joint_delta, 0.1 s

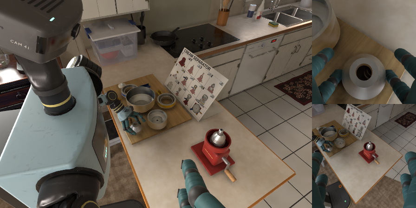R joints 25 86 39 107 -40 96 -107, 308 -298 661, 40 75 -53, 89 -45 4, 112, tips 19 -66 131, 19 66 131, -19 66 131, -19 -66 131. L joints -48 0 38 117 74 -69 3, 235 329 50, 55 -44 -71, -63 -78 0, 84, tips 19 50 131, 19 -50 131, -19 -39 132, -19 39 132. Torso joints 899. Base. Camera 198 -347 864, 15 71 -69, 98 -21 0

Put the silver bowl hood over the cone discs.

L496501504512501496509501t500500500i500500500m500515499r500485499 B500500500
